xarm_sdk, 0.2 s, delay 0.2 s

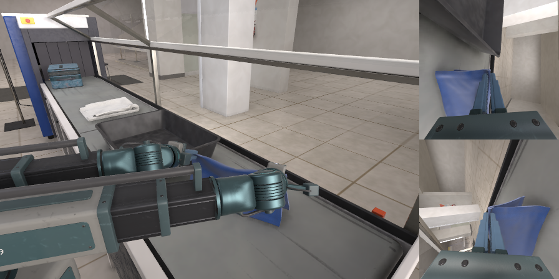R 444 -726 155, 87 -26 -41, -38 15 -91, 3. L 529 -463 156, 87 -26 -41, 38 -15 91, 5. Camera -139 -611 529, 90 13 -42, 13 -99 -1
right.set_servo_cartesian([443.6, -726.3, 154.9, -114.4, 1.9, -107.4])
right.set_gripper_position(36)
left.set_servo_cartesian([528.8, -463.1, 155.9, 114.2, -1.8, 72.7])
left.set_gripper_position(53)

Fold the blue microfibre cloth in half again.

right.set_servo_cartesian([450.9, -727.2, 166.3, -111.4, 0.0, -106.3])
right.set_gripper_position(0)
left.set_servo_cartesian([528.8, -462.0, 167.5, 111.2, 0.1, 73.3])
left.set_gripper_position(74)
